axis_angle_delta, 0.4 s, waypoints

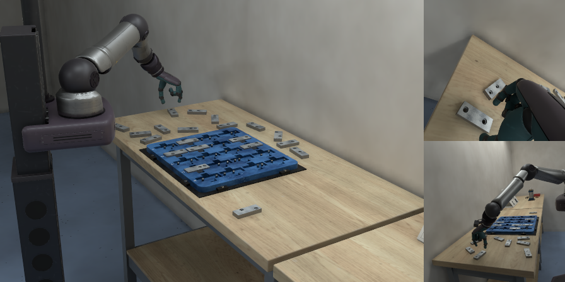R 454 591 61, 0 -1 -100, 100 1 0, 34, tips 16 13 124, 15 80 126, 6 43 74, -9 40 66, -21 39 59. Base. Camera -11 -1737 810, 25 90 -37, 96 -26 0

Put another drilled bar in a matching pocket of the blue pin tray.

position: 0.1 0.4 -0.6; rotation: 0.67 0.17 0.73 0.6; gripper: 3.3; thumb: 0.0 0.3 0.1; index: 0.0 -0.3 0.0; middle: 0.0 0.0 0.0; ring: 0.0 0.0 -0.1; little: 0.0 0.0 0.0
base: 0.0 0.0 0.0
